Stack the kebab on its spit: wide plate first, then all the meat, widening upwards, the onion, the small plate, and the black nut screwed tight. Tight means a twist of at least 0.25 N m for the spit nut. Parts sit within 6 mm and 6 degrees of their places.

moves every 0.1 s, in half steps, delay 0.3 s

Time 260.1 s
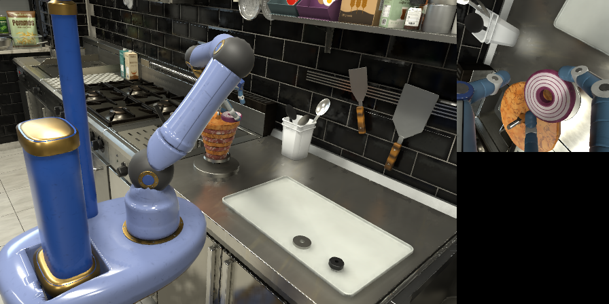C525 R511601566550579536437562454074t500458646i543521647m459520647e505540470

R469494560
R482498533503498499500
hold
R501498498
hold
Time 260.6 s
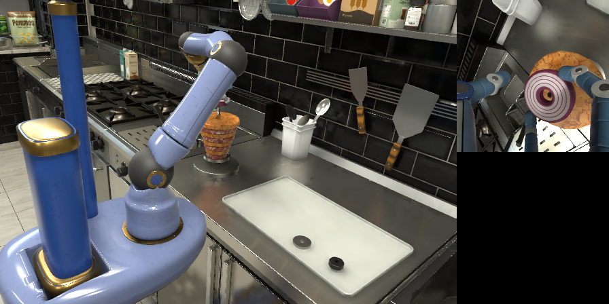C525 R501596586547579541441562448074t500458646i543521647m459520647e502544487

R500502500
R500514500
R500528500
R500538500
R502540501
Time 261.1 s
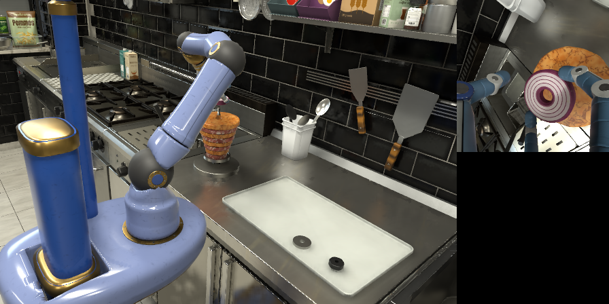C525 R501596586547578542441563448074t500458646i543521647m459520647e502544486

R501540498
R501538498e512512508
R498532499
R498526499
R496516498
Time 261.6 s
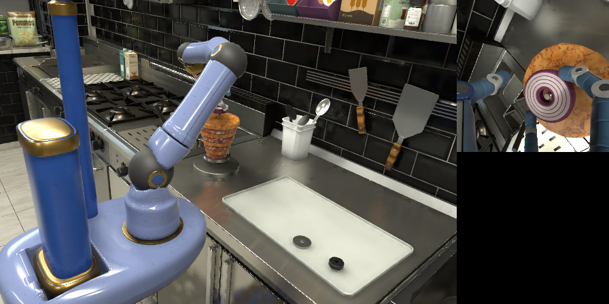C525 R501606586547578542442563449074t500458646i543521647m459520647e504546488

hold
hold
hold
Ri495501499m506500499
R502504501i499500500m500500501
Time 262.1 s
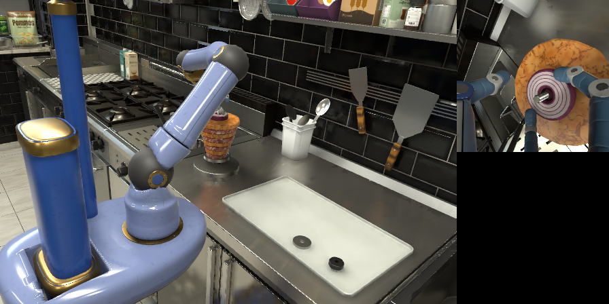C525 R501610586547578541442563448068t500458646i539516646m462518646e504547489

R502504501501502503500t500499500i501501500m499501500
R500502500t500498500i502502500m498501500
Rt500497500m498502500
R497498496t500496500i503503500m497502500
R487486485500498500500t500492500i507508501m493506500
R477472469t500487500i510511501m490509500
R474466443499502502500m492508500e491472454
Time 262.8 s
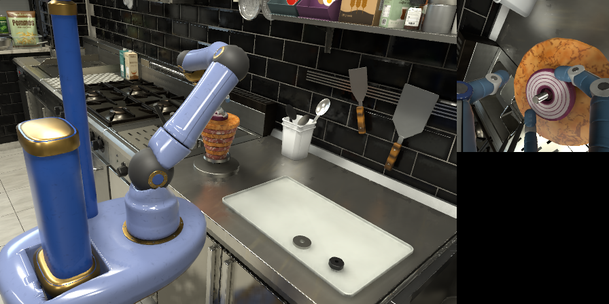C525 R501611586547578541440562449072t500456646i541516646m460518647e504547488

R484472423499508506500i504505500m495505500e500472436
R519498411500514513500e517482419
R551524405501520521500e536498408
R569540398501526525500i500501500m500501500e547514403
R573544395501530525500e549524399
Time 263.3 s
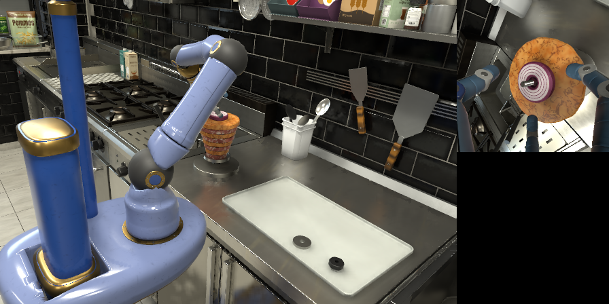C525 R496605573545579541438561451098t500443646i550528647m450528647e504541475

R571542394500532527500e545530397
R571540395499536529500e539534397
R569540395499538530500
R563544397499540530500
R561546396497542530500
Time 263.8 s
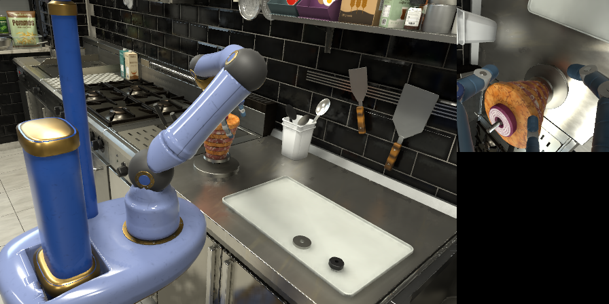C525 R512615545536587533416545471099t500443646i550528647m450529647e515547448

R565544394495544529500
R568544393494544526500e500540418
R569546394494544526500e496540422
R570546392493544523500e489536430
R568544391491544522500e485532439
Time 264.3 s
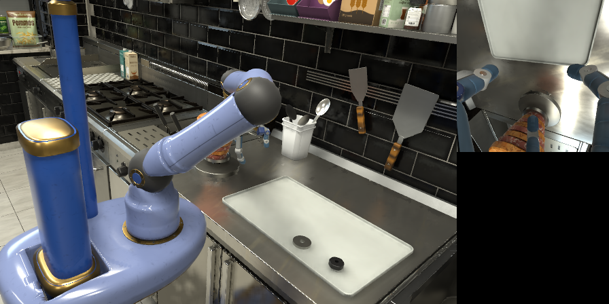C525 R526627518521595522402521505099t500443646i550528647m450529647e518557423

R568542393489542519500e484526450
R570540396489540517500e486522460
R569536398489538514500e487520467
R568536397489534514500e490520471
R563546406490530511500e497524479
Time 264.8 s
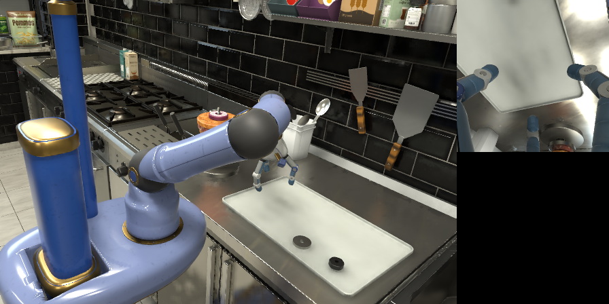C525 R542638490507599510409502541099t500443646i550528647m450529647e514566407

R559558420489526508500e507528486
R541562451491518505500
R525556481495510502500
R510534498
R504512500498502499500
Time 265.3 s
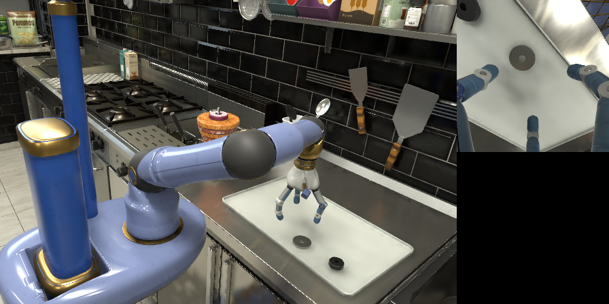C525 R558650466497600502424497564099t500442646i550528647m450529647e515573402

hold
hold
hold
hold
R500518500500508500500t500506500i495498500m505497500
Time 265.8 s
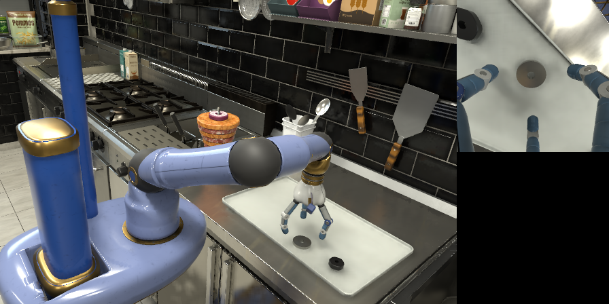C525 R560656465496600500426497567099t500442646i550528647m450529647e516575403

R500536500500516500500t500511500i490495500m509494500
R501544498500514500500t500511500i490494500m510494500
R501540498t500507500i490494500m510494500e509522495
R501530498501502498500t500504500i496497500m504498500
R501520498t500504500i496498500m505498500
R501510498t500504500i497498500
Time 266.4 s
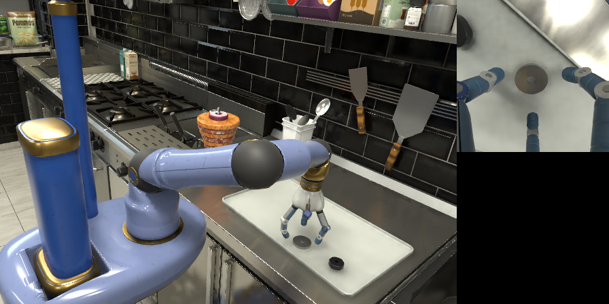C525 R560663466496600500431497573078t500453646i541524647m459523647e518578403

Ri495498499m504497499
Rt500513497i483490495m516490495
Rt500503500i496498500m504498500
Ri501501501m499501501
Rt500502501i501500502m500500502
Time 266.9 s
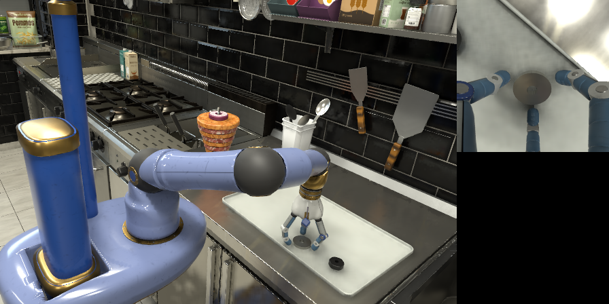C525 R560667465497600501432497573063t500459646i534520646m466519646e519579403

Rt500504501i497498501
hold
Rt500504500i496498500m499500500
Rt500505500i495497500m499501500
Rt500501500i499500500m501500500
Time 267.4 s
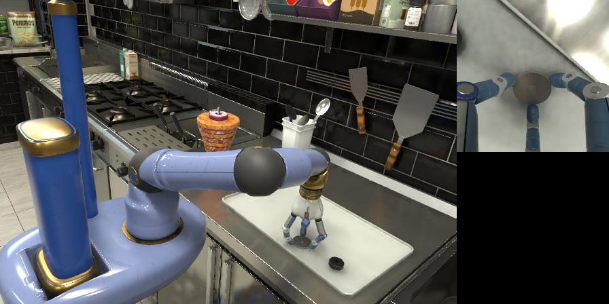C525 R560667465497600501432497573049t500466647i528516647m472516646e519579403

Rt500505498i493496497m508495498
hold
Rt500506498i493495497m507496498
R500502500i493496498m507497498
Rt500504499i492496498m508497498
Rt500505499i491495497m509496497
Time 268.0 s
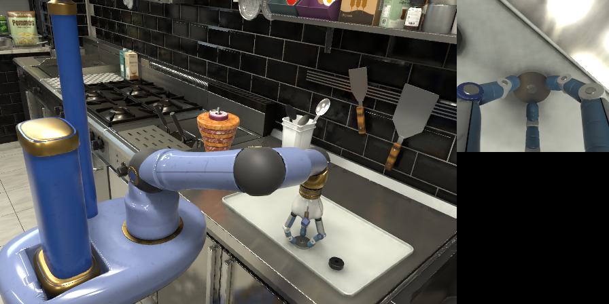C525 R560667465497600501432497573039t500473645i523513646m475513646e519579403

Ri490495497m510495497
Rt500507498i489494496m511495496
R500498500i488493495m512494495
R499480502t500508497i487493495m513493495
R495458511t500509497i486492494m514493494
R480444537500496500500t500510496i484492493m515492494e500472518
R466440566500490500500t500511496i483492492m516492493e509472531
R457444579500486500500t500512495i482491491m517491492e512470539
R454446582499484502500e514470545
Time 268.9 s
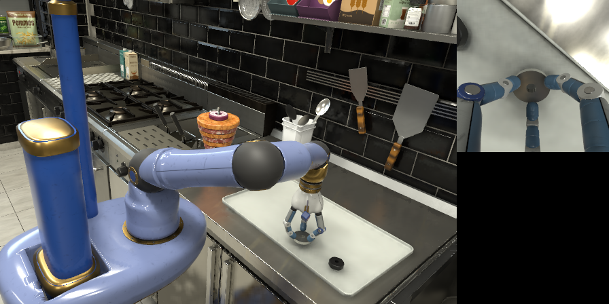C525 R558659469497600501431498572038t500473646i524512646m476513646e518575404

R453448584499482502500t500514494i480490490m519490491e518474551
R454450586500480500500t500515494i479490489m520489490
R454452591502478501500i478489489m521488490
R450452594502476501500t500516493i477488488m522488489
R450450594502476501500t500517493i476488487m523487488e521486570
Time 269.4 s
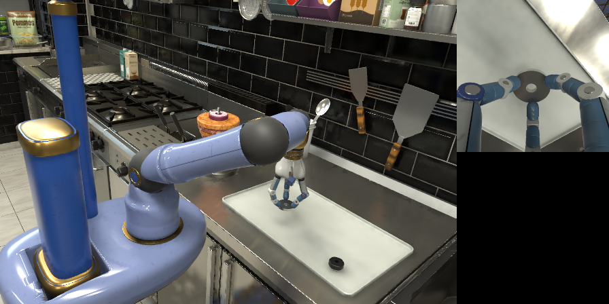C525 R548647488497600499422498563038t500473646i524512646m476514646e521569414

R448450593501476503500t500518492i474488486m523486487
R449452591501474503500i473487485m524486486
R448456588500474500500t500520491m525485485
R446452587500474500500i471486484m526484485e504486578
R446448585500474500500t500521490i470486483m527484484e502490579
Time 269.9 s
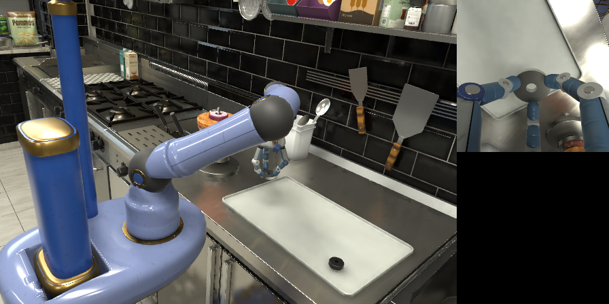C525 R534633514497600499409497542038t500473646i524511646m477514646e526562436

R449450586502474501500t500522490i469485482m527483483e497492583
R452452590502476501500t500523489i468485481m528483482e493492588
R451450592502476501500i468484480m529482482e489494592
R451448592501476498500t500524488i467484479m530481481e481494593
R450452589501478498500t500525488i466483478m530481480e475496592
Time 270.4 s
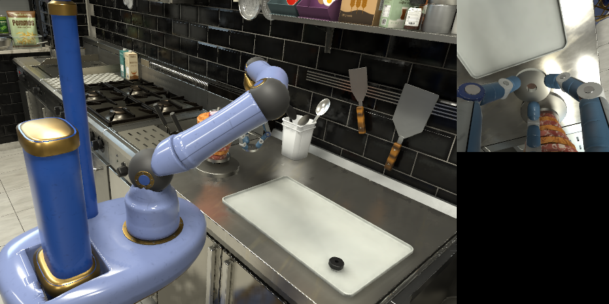C525 R521620537497600498402497520038t500473645i525511646m477515646e526559459

R449454586502480501500t500526487i464483477m531480479e469498592
R450454589502480501500e461502594
R451454592503482499500t500527486i462483475m532479477e452506599
R448460593501484498500m528481479e442510601
R447470590501486498500t500513495i481492489m516491490
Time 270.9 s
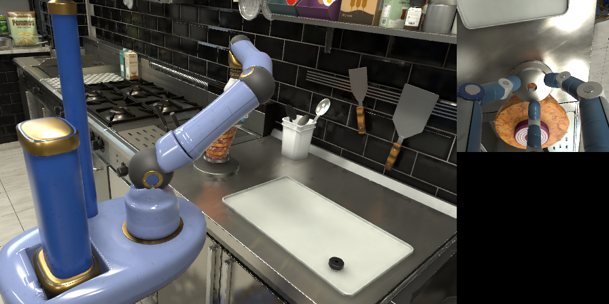C525 R510608558497600497400497502038t500473645i526510646m479515646e521558479

R502500496500500500500t500486509i512510511m487508511
Rt500491508i508508510m490506511
Rt500499505i505506507m493505507
Rt500495505i499500502m500500502
Rt500459502i496498500m504498500
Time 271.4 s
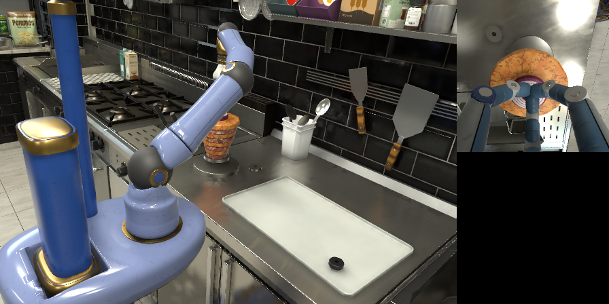C525 R504602569497600497400497493013t500483645i511506644m488506644e512559495

Rt500455498i496497500m504498500
Rt500474496i496497500m504498500
Rt500497497i496498500m504498500
Rt500505499i495498500m504497500
R501500498t500504500i496498500m504497500
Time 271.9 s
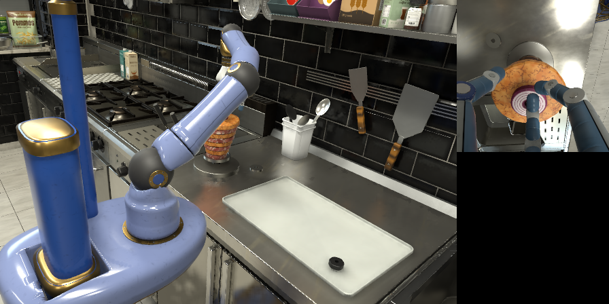C525 R504602569497600497400497494036t500444647i509505647m490506647e513559495

Rt500505500m504498500
Rt500505500
Rt500505500
Rt500505500
Rt500505500
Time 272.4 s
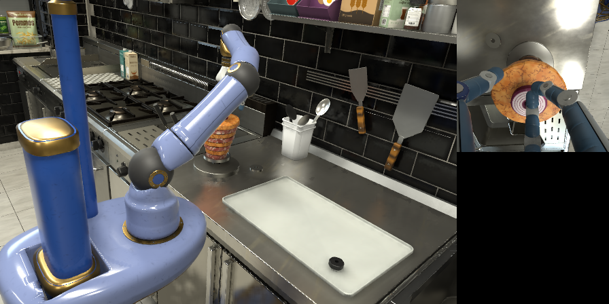C525 R504603569497600497400497494026t500451647i506502648m493503648e513559495

Rt500505500
Rt500505500
Rt500505500
Rt500505500
Rt500505500
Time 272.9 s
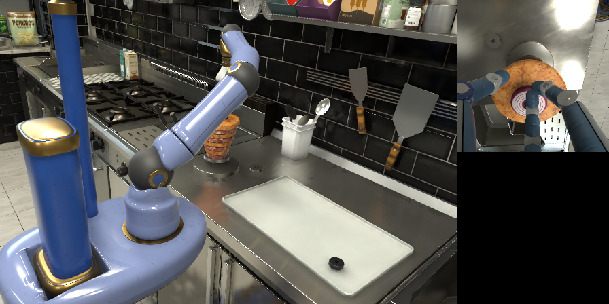C525 R504603569497600497400497494021t500459647i506502648m493503648e513559495

Rt500506500
Rt500506500
Rt500506500
Rt500506500
Rt500506500
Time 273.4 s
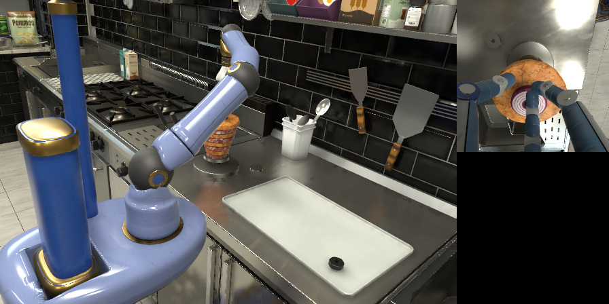C525 R504603569497600497400497494015t500468647i506502648m493503648e513559495

Rt500506500
Rt500506500
Rt500506500
Rt500506500
Rt500506500
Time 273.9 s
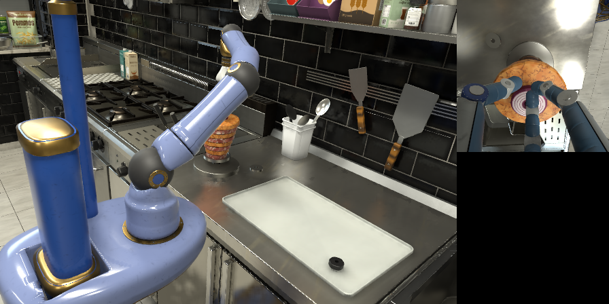C525 R504603569497600497400497494009t500477647i506502648m493503648e513559495

Rt500506500
Rt500506500
R516502503500504500500t500499500i507506499m493505499
R543506508500510500500t500492500i512508499m488508499e507516508
R571512514500520500500t500486500i516510499m484510499e508524515
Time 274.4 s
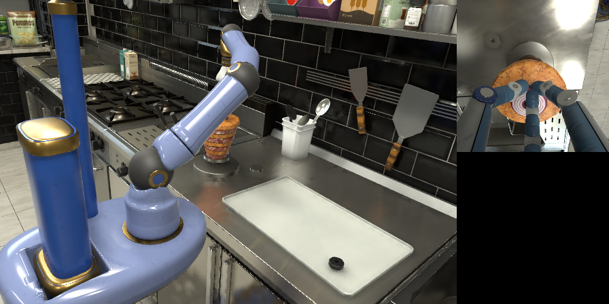C525 R504603569497600497400497494002t500487647i506502648m493503648e513559495

R588514520500528500500t500484500i517510500m483510500e503526521
R595520524501536498500t500483500i517510500m484509500e499530530
R596530527501540498500t500486500i513508500m487507500e494536539
R587548527501544498500e497542538
R571574523502546496500i504502500e511544528
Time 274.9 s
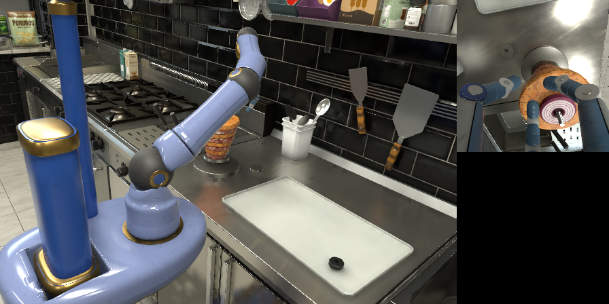C525 R521606574496600497401496514046t500468647i526515647m473515647e514565500

R549592517500546496500
R529600514502546496500
R514602513501544498500
R505602513501540498500
R500600513501534498500e520542501
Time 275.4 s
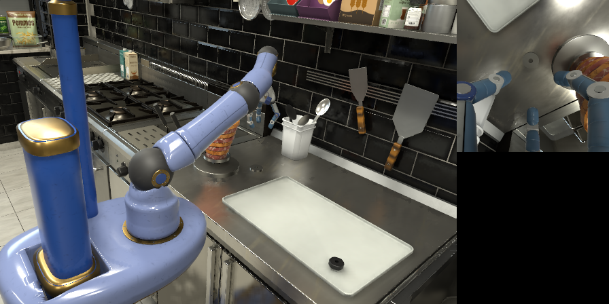C525 R536626580496600499415497552064t500460647i534520647m465520647e516576506

R499598511503528499500
R498588508502520501500
R498572504
R496548503
R500522500
